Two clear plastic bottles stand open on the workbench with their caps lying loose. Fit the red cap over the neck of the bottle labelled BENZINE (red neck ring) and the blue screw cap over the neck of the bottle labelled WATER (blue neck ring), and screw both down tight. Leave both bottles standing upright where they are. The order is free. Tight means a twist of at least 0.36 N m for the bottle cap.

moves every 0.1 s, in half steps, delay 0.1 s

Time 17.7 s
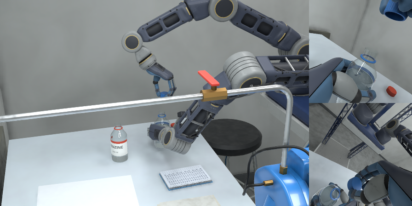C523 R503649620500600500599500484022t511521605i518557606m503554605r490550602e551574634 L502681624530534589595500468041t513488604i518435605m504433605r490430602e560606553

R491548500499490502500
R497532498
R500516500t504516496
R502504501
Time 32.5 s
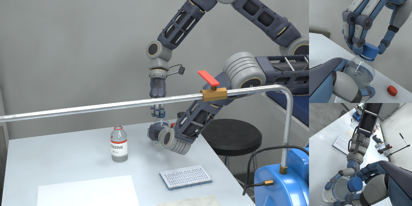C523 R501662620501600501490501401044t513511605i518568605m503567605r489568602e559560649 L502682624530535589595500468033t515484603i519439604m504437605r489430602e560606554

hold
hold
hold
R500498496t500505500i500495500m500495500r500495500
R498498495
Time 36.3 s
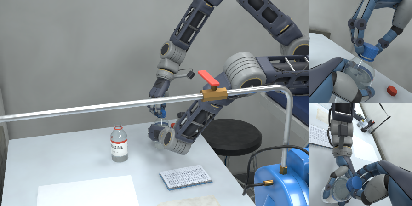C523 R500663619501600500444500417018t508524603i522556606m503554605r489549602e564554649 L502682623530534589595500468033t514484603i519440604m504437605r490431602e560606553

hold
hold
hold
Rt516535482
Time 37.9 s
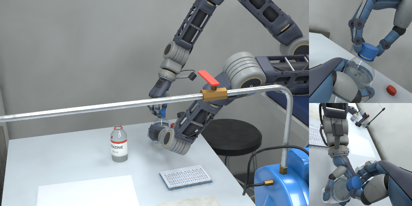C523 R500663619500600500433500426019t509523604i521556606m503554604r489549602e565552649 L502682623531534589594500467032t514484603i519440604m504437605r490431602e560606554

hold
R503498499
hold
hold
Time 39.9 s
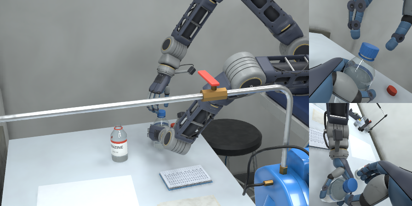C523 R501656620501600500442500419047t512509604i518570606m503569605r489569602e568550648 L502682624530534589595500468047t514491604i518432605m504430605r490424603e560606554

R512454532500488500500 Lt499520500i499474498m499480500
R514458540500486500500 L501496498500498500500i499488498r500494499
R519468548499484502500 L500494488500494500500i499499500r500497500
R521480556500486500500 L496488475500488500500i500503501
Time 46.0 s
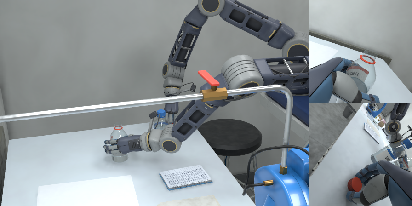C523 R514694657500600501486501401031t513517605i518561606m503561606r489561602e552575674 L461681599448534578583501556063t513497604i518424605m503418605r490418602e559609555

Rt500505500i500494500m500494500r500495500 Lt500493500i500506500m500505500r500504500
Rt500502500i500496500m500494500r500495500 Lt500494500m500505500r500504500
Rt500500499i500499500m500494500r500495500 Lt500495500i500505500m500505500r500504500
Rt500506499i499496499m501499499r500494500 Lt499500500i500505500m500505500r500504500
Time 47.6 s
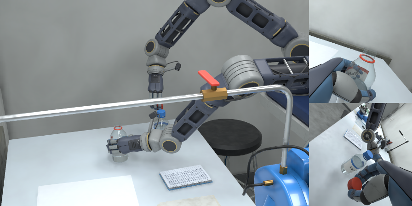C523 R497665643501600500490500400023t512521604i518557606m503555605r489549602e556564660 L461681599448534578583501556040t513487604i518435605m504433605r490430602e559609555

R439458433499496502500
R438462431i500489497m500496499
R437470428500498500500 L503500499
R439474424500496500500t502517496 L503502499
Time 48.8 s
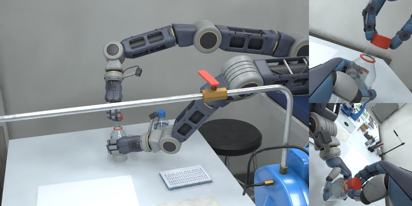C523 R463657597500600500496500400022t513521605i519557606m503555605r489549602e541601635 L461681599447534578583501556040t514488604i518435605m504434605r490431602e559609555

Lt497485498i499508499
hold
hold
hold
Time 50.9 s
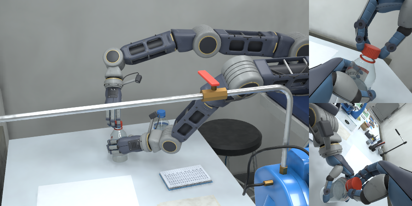C523 R463662596500600499496499400022t513521605i519557606m503555605r489549602e540603635 L461681599447534578583501556040t513488604i518436605m504434605r490431602e559609556

hold
Rt503521493i498485495m501494498
Rt503522493i498484495m501493498
Re500502509
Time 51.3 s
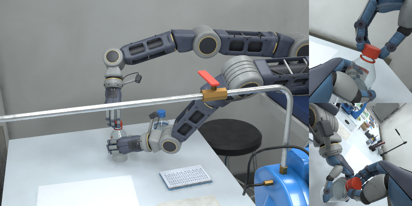C523 R463662596500600500496500400022t513521605i518557606m503555605r489549602e540603635 L461681599447534578583501556040t513488604i518436605m504434605r490431602e559609556

hold
Re499502513
R502498501500512500500
R502498501500530500500
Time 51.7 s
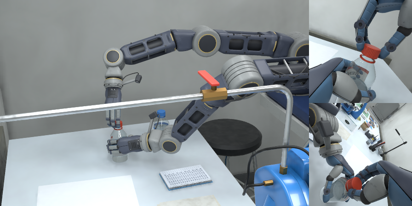C523 R463662596500600499495499400022t513521605i517557605m503554606r489549602e540601638 L461681599447534578583501556040t513488604i518436605m504434605r490431602e559609556

R504498500502548501500e518416513
R503498502502568501500
R504500500500582500500
R504500500500590500500
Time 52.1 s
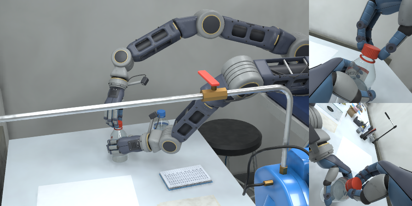C523 R463662596500600500462500408022t513521605i517557605m503554606r489549602e544586640 L461681599447533578583501556040t513488604i518436605m504434605r490431602e559609555

R504500500502594501500
R504502500502588501500 L503506499
R504502500500582500500
R502502501500578500500
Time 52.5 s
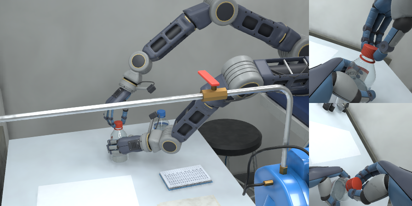C523 R464662597500600500409500459022t512522604i517557606m503554606r489549602e556573620 L461681599447533578583501556040t512488604i518436605m504434605r490431602e559609555

R503502499503576499500 Lt498484498m500504499r501503500
R503500499503574499500
R504500498502576501500
R504500498502582501500
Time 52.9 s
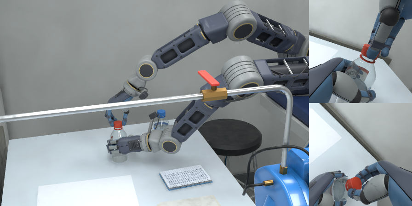C523 R464662597500600499401500515021t513521605i517557606m503554605r489549602e566585594 L461681599447533578583501555040t513488604i518436605m504434605r491431602e559609556

R503500495503584499500 L504504500
R502500497503582499500
R504500498502576501500
R504500498500564500500
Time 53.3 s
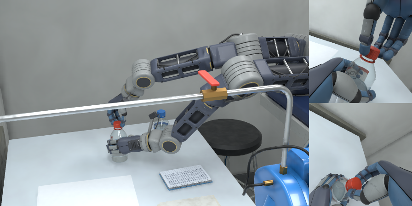C523 R464662596500600500424500564022t513521605i517557606m503554606r489549602e566601587 L461681599447534578583501556040t513487604i518436605m504434605r491431602e559609556

R501500498500552500500
R501500498501540498500
R503500499501522498500 L504504500t499485498
hold
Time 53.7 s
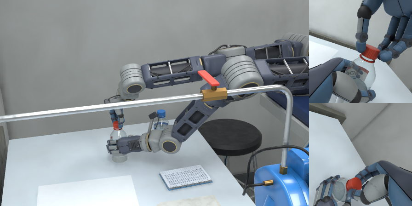C523 R464662596500600501457499591022t512521605i517557606m503554606r489549602e555612598 L461681599447534578583501556040t513487604i518436605m504434605r491430602e559609555

hold
R503500499498496499500t503519494i500487496m500494498
R503500499498488499500t501508498i500494499m500498499 Lt500475494i499514497m500507498r500504500
R503498499500470500500t500499500i500501500m500501500r500501500 Lt502463487i499521494m500511497r500506500
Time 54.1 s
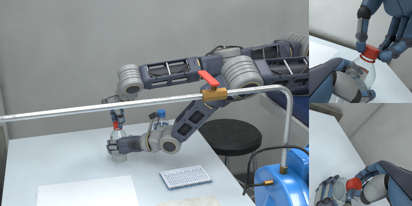C523 R464662596500600500457500590022t512521605i517557606m503554606r489549602e556611596 L461681599448534578583501555040t513487604i518436605m504434605r491430602e559609555

R502498501500450500500t500497500i500503500m500503500r500503500 Lt502463487m500512497
R502500501500430500500t500496500i500505500m500505500r500505500 Lr500507499
R501500503500414500500t500490500i500512500m501512500r500513500 Li499519496
R501498503499410502500t500490500i500508500m501511500 L503504499
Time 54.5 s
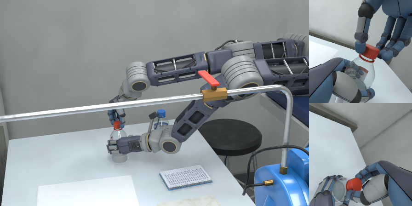C523 R464662596501600500423500564030t512517605i517561606m503558606r489553602e566598588 L461681599447534578583501555036t513485604i518438604m504435605r491431602e559609556

R502498504499414502500t500494500r500511500
R501498503500418500500t500499500r500508500
R499498502500422500500
R500496500500424500500t500502500m500499500
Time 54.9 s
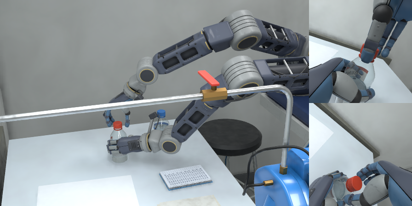C523 R464663596501600500400501505045t512510605i517567606m504568606r489566602e561578604 L461681599447533578583501556036t513485604i517437604m504435605r490431602e559609556

R500496500500424500500
R500496500499424502500
R500494500499418502500
R499496502498410499500
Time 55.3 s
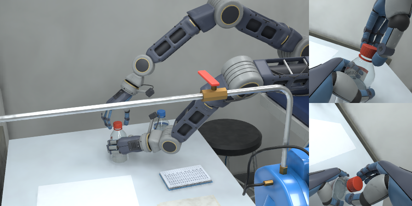C523 R464663596500600501410500456043t512512605i517567606m504567606r489568602e554573625 L461681599447533578583501556036t513485604i517437604m504435605r490431602e559609555

R500498504498406499500
R500500504498406499500
R500500504498420499500 L504506500
R502502504498440499500
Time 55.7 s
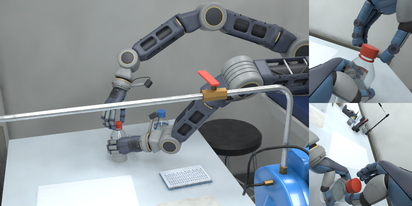C523 R463662595499600500466500406043t512512605i517567606m504567606r489568602e542591642 L461681599447534578583501556036t513485604i517437604m504435605r490431602e559609556

R503500502500452500500 L504508500
R503500502501466498500
hold
hold
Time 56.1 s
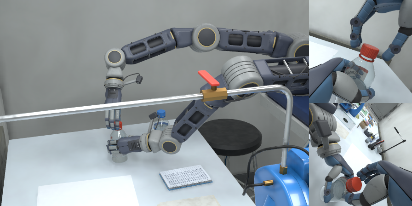C523 R463662596500600500495500400043t512512605i517567606m504567606r489568602e540604640 L461681599447533578583502556036t513485603i517437604m504435605r490431602e559609556

R504498500500500500500
hold
Rt500505500i500495500m500494500r500495500
R501500498
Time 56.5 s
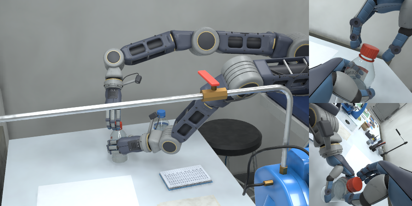C523 R463662596500600500497500400043t512512605i517567606m504567606r489568602e539605639 L461681599447533578583502556036t513485603i517437604m504435605r490431602e559609556

R502500497t500505500i500495500m500494500r500495500
R504500498t500505500i500494500m500494500r500495500
Rt500505500i500493500m500494500r500495500
Ri500493500m500494500r500495500
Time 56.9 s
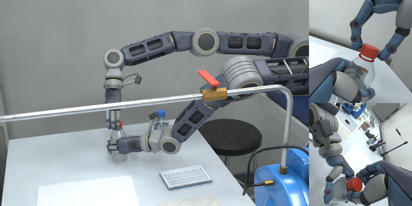C523 R463662595500600500497500400029t513518605i517560606m504559606r489561602e539605639 L461681599447533578583502556036t514485603i517437604m504435605r490431602e559609556

Rt500500499i500493500m500494500r500495500
Rt500502499i500497499m500499499r500493500
Rt501514497i500492498m500497498r500492500
Rt502525493i500488496m500495497
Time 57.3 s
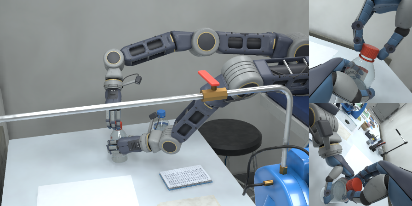C523 R463662595500600500497500400025t513518604i518556606m504555606r489555602e539605639 L461681599447533578583502556036t513485603i517437604m504435605r490431602e559609556

Rt503530489i499483494m500492497 L504508500
Rt503528490
Ri499482494m500491497r500499500
R503498499500504500500
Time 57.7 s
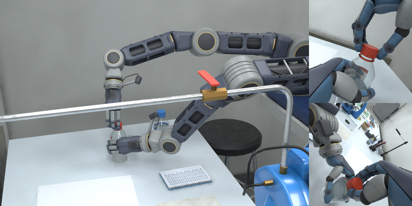C523 R463662595500600500496500400022t513522604i517556606m503555605r489550602e539605639 L461681599447533578583502556036t514485603i517437604m504435605r490431602e559609556

R503498499500522500500
R503498499500540500500
R503498499500556500500
R503498499502576501500e532404493
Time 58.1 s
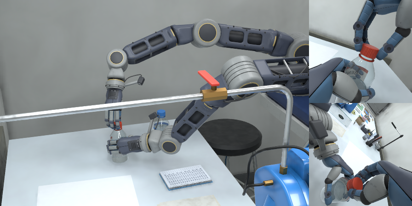C523 R463662595500600500481500402021t512521604i518556606m503555605r489549602e541595642 L461681599447533578583501556036t514485603i517437604m504435605r490431602e559609556

R504498500502590501500
R504500500502598501500
R503500499500598500500 Lt500465488i500519496r499507499
R503500499500588500500 L504508500
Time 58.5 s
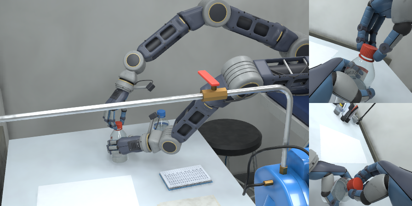C523 R464663595501600500420501441021t511522604i518556606m503555605r489549602e551574630 L461681599447533578583502556036t514485603i517437604m504436605r490431602e559609556

R503500499502578501500
R503500499502574501500
R503500499502574501500
R501500498502568501500e545578380
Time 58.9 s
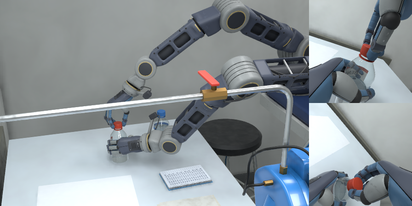C523 R464663596500600499400500496021t512522604i519556606m503555605r489549602e562579602 L461681599447533578583502556035t513485603i518438604m504436605r490431602e559609556

R502498497502560501500 L504508500
R502498497503544499500
R502498497503522499500 L503508502
R503498499 L503508502
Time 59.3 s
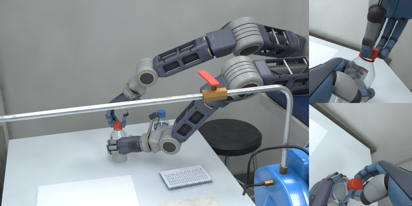C523 R463663595500600500406500535021t511522604i519556606m503555606r489549602e566591590 L461681599447533578583501556035t513485603i518438604m504436605r490431602e559609556

Rt506527490i498482493m501490496 Le502512492
hold
L504508500
R503498499
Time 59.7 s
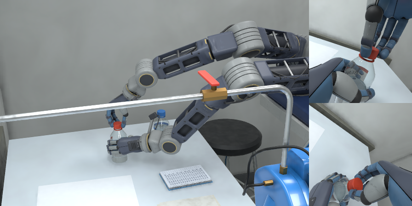C523 R463663595500600500406500535021t511522604i518556606m503555606r489549602e567591589 L461681599447533578583501556035t513485603i518438604m504436605r490431602e559610555

Rt508535484i499478491m501488495
Rt508536482i499477490m501487494
Ri499476490
R502498501
